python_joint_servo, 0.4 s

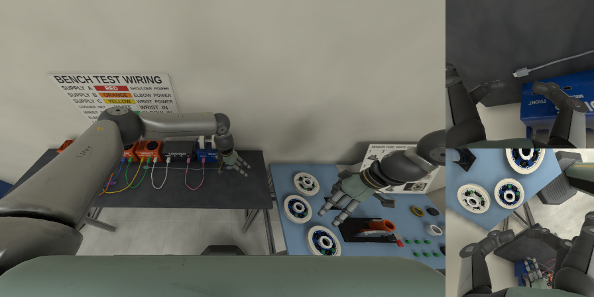R joints 90 95 -96 130 -78 3 -19, 339 -404 163, 5 17 -98, -81 59 6, 15, tips 0 -17 129, 23 103 129, 0 16 131, -23 99 133. L joints 82 10 -104 83 -64 -12 46, 544 -34 52, 14 -13 -98, 43 90 -6, 40, tips 0 29 129, 23 -102 129, 0 -28 130, -23 -100 131. Torso joints 842. Base. Head 0 51. Camera 131 -3 703, 63 0 -78, 0 -100 0
right.servo_j([1.577, 1.664, -1.673, 2.267, -1.356, 0.047, -0.335])
right.gripper.move(0.015)
right.move_thumb(0.000, -0.017, 0.129)
right.move_index(0.023, 0.103, 0.129)
right.move_middle(0.000, 0.016, 0.131)
right.move_ring(-0.023, 0.099, 0.133)
left.servo_j([1.424, 0.167, -1.809, 1.441, -1.126, -0.205, 0.811])
left.gripper.move(0.040)
left.move_thumb(0.000, 0.029, 0.129)
left.move_index(0.023, -0.102, 0.129)
left.move_middle(0.000, -0.028, 0.130)
left.move_ring(-0.023, -0.100, 0.131)
torso.move(0.842)
base.move(0.000, 0.000, 0.000)
head.move(0.002, 0.890)

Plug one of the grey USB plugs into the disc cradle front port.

right.gripper.move(0.016)
right.move_thumb(0.000, -0.018, 0.129)
right.move_middle(0.000, 0.016, 0.130)
right.move_ring(-0.023, 0.103, 0.129)
left.servo_j([1.389, 0.186, -1.846, 1.396, -1.054, -0.201, 0.683])
left.move_index(0.023, -0.102, 0.130)
left.move_middle(0.000, -0.027, 0.130)
left.move_ring(-0.023, -0.103, 0.128)
head.move(0.003, 0.888)
